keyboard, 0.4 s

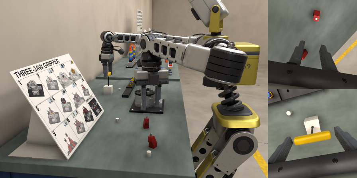R -146 286 1381, -1 100 1, -14 1 -99, 100. L 58 278 834, 0 100 0, 99 0 17, 36. Base. Camera 1257, 0 26 97, 100 0 0

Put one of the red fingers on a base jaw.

R> d11 r32 w5 e9 x15
